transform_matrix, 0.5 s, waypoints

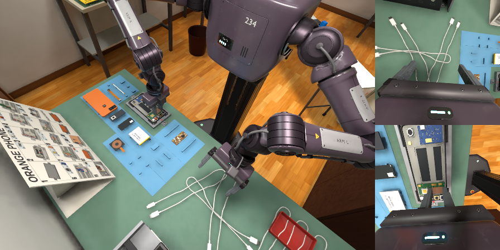R 355 -170 34, 0 0 -100, -100 -1 0, 25. L 451 224 125, 39 -15 -91, -3 -99 15, 110. Base. Camera 676 269 719, -43 -35 -83, -69 72 6
right matrix: 0.014 -1.000 0.004 0.355 -1.000 -0.014 -0.001 -0.170 0.001 -0.004 -1.000 0.034; gripper: 0.025
left matrix: 0.918 -0.030 0.395 0.451 0.034 -0.988 -0.152 0.224 0.394 0.153 -0.906 0.125; gripper: 0.110
base: 0.000 0.000 0.000

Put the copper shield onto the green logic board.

right matrix: 0.014 -1.000 0.005 0.354 -1.000 -0.014 -0.001 -0.170 0.001 -0.005 -1.000 0.034; gripper: 0.040
left matrix: 0.918 -0.030 0.395 0.451 0.034 -0.988 -0.152 0.224 0.395 0.153 -0.906 0.125
